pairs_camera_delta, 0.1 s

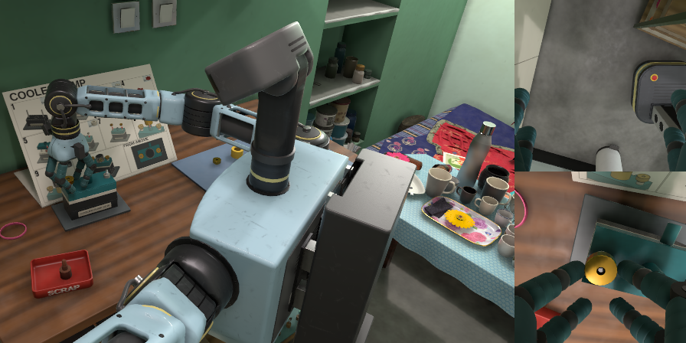R -444 25 1145, -11 83 55, 60 -39 70, 25, tips 18 -19 131, 19 22 131, -19 16 131, -19 -15 131. L -462 282 559, -11 83 55, 44 -45 78, 112, tips 19 66 131, 19 -66 131, -19 -66 131, -19 66 131. Base. Camera 811, 11 -83 -55

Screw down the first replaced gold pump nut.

R: position x=-2 y=+1 z=-2 rotation rx=-0.9 ry=+7.4 rz=+4.8 grip=-1 thumb thumb_x=+0 thumb_y=+0 thumb_z=+0 index index_x=+0 index_y=-1 index_z=+0 middle middle_x=+0 middle_y=-5 middle_z=+0 ring ring_x=+0 ring_y=+5 ring_z=+0 | L: position x=+0 y=+0 z=+0 | base forward=+0 left=+0 turn_left=+0.0
